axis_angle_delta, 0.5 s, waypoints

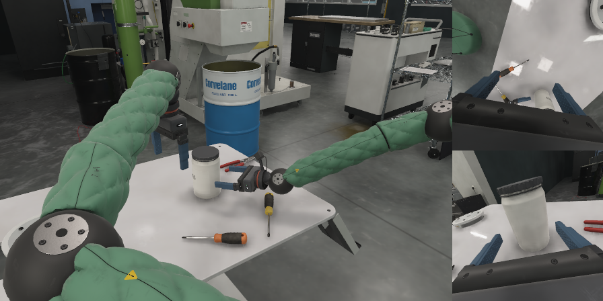R 1054 -14 92, 84 52 -14, 53 -85 0, 110. L 928 239 304, 0 0 -100, 98 17 0, 110. Camera 220 523 695, 75 -49 -45, -55 -83 -2

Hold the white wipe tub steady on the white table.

right position: 7.3 4.4 -1.2; rotation: 0.28 -0.42 -0.86 0.1
left position: 0.0 0.1 0.0
